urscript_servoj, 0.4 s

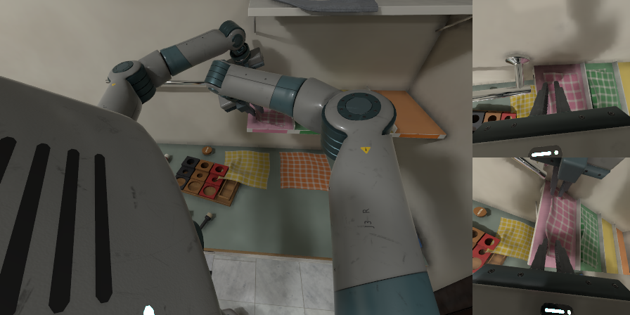R joints 105 -19 -96 68 64 -85 50, 697 255 399, 68 -3 -73, 45 -77 45, 20. L joints 98 42 -85 70 83 -72 64, 849 346 399, 49 -11 -86, 47 -80 37, 16. Torso joints 756. Base. Camera 110 -83 834, 57 43 -71, 58 -82 -3
servoj([1.8310, -0.3250, -1.6807, 1.1824, 1.1151, -1.4817, 0.8722]) # right
rq_move(216) # right
servoj([1.7052, 0.7267, -1.4879, 1.2152, 1.4550, -1.2530, 1.1096]) # left
rq_move(223) # left
set_torso([0.756])
set_base([0.000, 0.000, 0.0000])

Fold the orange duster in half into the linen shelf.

servoj([1.8830, -0.2703, -1.6244, 1.2964, 1.1706, -1.5147, 0.9329]) # right
servoj([1.6927, 0.8714, -1.4334, 1.4362, 1.4988, -1.1411, 1.2265]) # left
set_torso([0.754])
